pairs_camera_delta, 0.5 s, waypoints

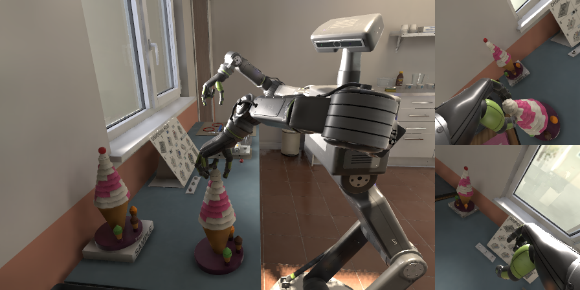R -22 -198 1200, 4 98 17, -100 5 -7, 38, tips 16 10 124, 15 83 125, 6 43 74, -10 40 66, -22 39 60. L -5 84 755, 4 93 35, 99 2 -17, 38, tips 15 -20 124, 23 -73 126, 7 -74 125, -10 -40 66, -21 -39 60. Base. Camera 648, -4 -94 -35

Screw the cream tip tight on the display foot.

R: position x=+0 y=+0 z=+1 grip=+1 thumb thumb_x=+0 thumb_y=+0 thumb_z=+0 middle middle_x=+0 middle_y=+0 middle_z=+0 ring ring_x=+0 ring_y=+0 ring_z=+0 little little_x=+0 little_y=+0 little_z=-1 | L: position x=-2 y=-1 z=+1 rotation rx=-1.9 ry=-52.8 rz=-19.7 thumb thumb_x=+0 thumb_y=+0 thumb_z=+0 index index_x=+0 index_y=+0 index_z=+0 middle middle_x=+0 middle_y=+0 middle_z=+0 ring ring_x=+0 ring_y=+0 ring_z=-1 little little_x=-1 little_y=+0 little_z=-1 | base forward=+0 left=+0 turn_left=+0.0
